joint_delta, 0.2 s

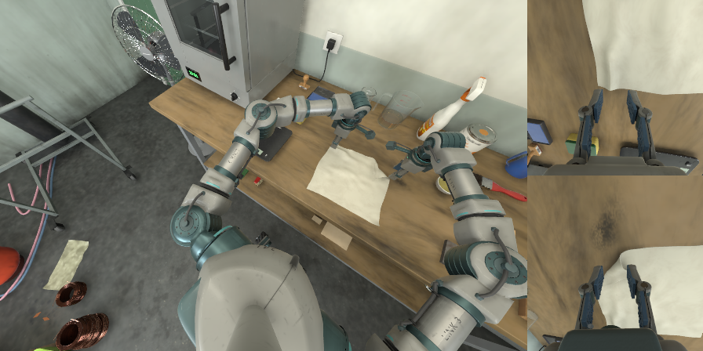R joints 105 15 -103 52 -80 81 -60, 684 -130 970, 15 2 -99, -98 -10 -15, 36. L joints 106 18 -102 61 -83 83 -42, 659 126 972, 14 1 -99, -98 -10 -14, 37. Torso joints 306. Base. Camera 85 42 1589, 34 31 -89, 66 -75 0

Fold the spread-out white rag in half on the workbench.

R520524507546514531513507 L520516509546518529532506 B500500500
